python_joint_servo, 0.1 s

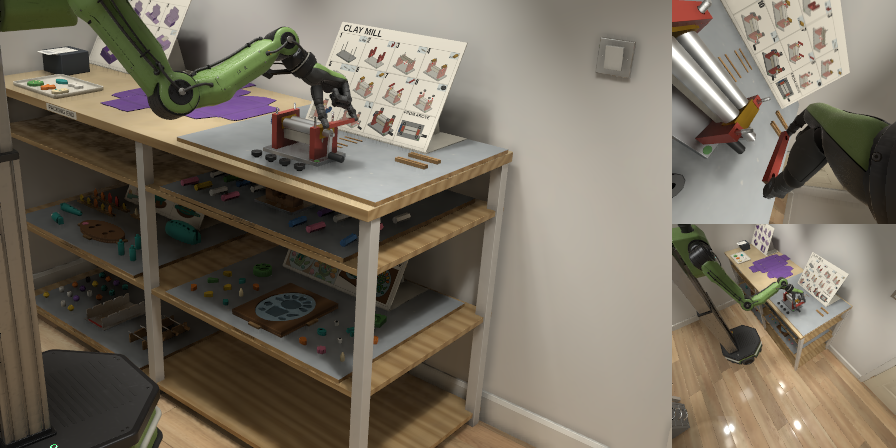R joints 22 23 91 -71 -17, 598 -398 134, 5 -54 -84, 100 9 0, 56, tips 15 -2 125, 15 94 126, 6 44 64, -10 41 57. Torso joints 818. Base. Camera -656 -1830 652, 61 70 -38, 76 -65 3
arm.servo_j([0.381, 0.408, 1.586, -1.235, -0.294])
arm.gripper.move(0.056)
arm.move_thumb(0.015, -0.002, 0.125)
arm.move_index(0.015, 0.094, 0.126)
arm.move_middle(0.006, 0.044, 0.064)
arm.move_ring(-0.010, 0.041, 0.057)
torso.move(0.818)
base.move(0.000, 0.000, 0.000)

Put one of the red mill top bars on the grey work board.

arm.servo_j([0.351, 0.481, 1.484, -1.116, -0.237])
arm.gripper.move(0.041)
arm.move_thumb(0.016, 0.014, 0.126)
arm.move_index(0.015, 0.080, 0.127)
arm.move_middle(0.006, 0.045, 0.063)
